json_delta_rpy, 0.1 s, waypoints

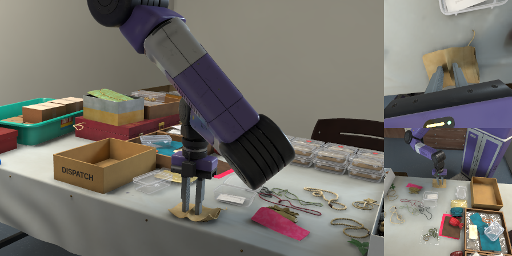R 501 138 14, 0 0 -100, 78 -62 0, 25. Camera 212 -855 474, 26 94 -23, 97 -26 5

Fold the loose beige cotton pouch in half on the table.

{"arm": {"position": {"x": -3.5, "y": 2.3, "z": -1.9}, "rotation": {"roll": 0.3, "pitch": 0.3, "yaw": 0.4}, "grip": 0.16}}
